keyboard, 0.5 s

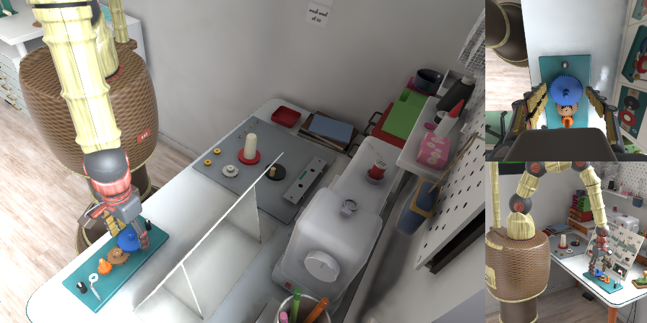R -230 739 434, 0 100 0, 84 0 -54, 86. Base. Camera 1542, 6 71 70, 100 -8 0

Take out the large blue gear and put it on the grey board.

> x26
